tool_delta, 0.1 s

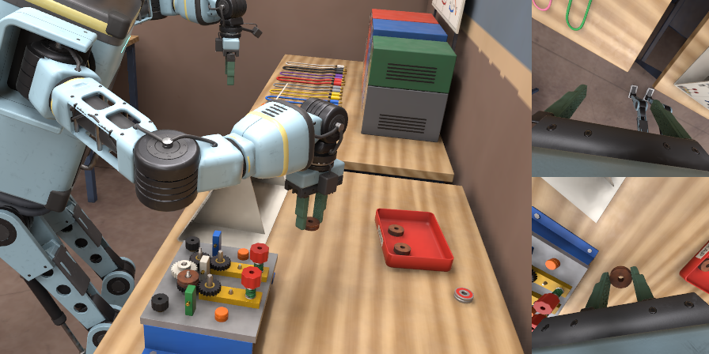R 116 528 880, -2 100 -1, 77 2 63, 36. L -89 446 1588, 0 100 0, 12 0 -99, 110. Base. Camera 654, 2 45 89, 100 -6 0

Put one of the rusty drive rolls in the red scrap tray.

R489536526499499492464 L500500500500500500500
